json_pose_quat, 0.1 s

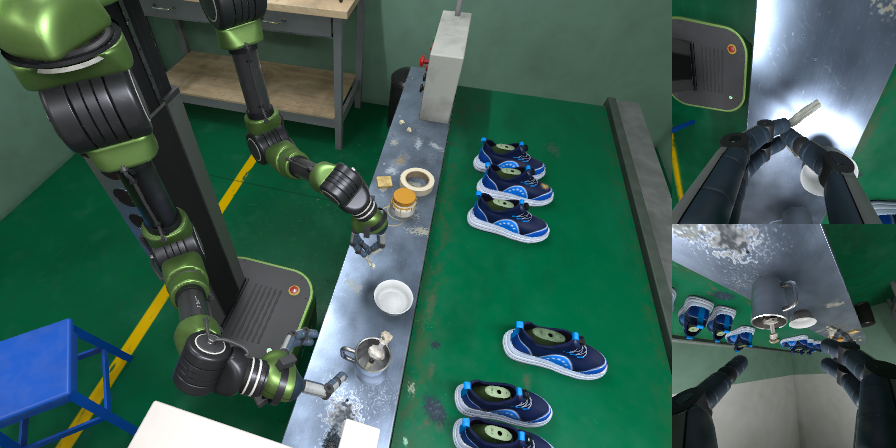R 460 -345 937, 47 67 -57, -82 58 0, 79, tips 0 -49 145, 12 48 147, -12 48 146. L 465 0 838, -1 -1 -100, 100 8 -1, 0, tips 0 5 146, 12 -2 147, -12 -4 147. Camera 573 -612 1680, -19 61 -77, 96 29 -1
{"right": {"position": [0.460, -0.345, 0.937], "rotation": [0.411, -0.408, 0.787, 0.212], "gripper": 0.079, "thumb": [0.000, -0.049, 0.145], "index": [0.012, 0.048, 0.147], "middle": [-0.012, 0.048, 0.146]}, "left": {"position": [0.465, 0.000, 0.838], "rotation": [0.000, -0.677, -0.736, 0.004], "gripper": 0.000, "thumb": [0.000, 0.005, 0.146], "index": [0.012, -0.002, 0.147], "middle": [-0.012, -0.004, 0.147]}}

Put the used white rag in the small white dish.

{"right": {"gripper": 0.080, "thumb": [0.000, -0.048, 0.145]}, "left": {"position": [0.479, -0.013, 0.851], "rotation": [0.001, -0.677, -0.736, 0.004], "thumb": [0.000, -0.007, 0.140], "index": [0.012, 0.007, 0.142], "middle": [-0.012, 0.006, 0.143]}}
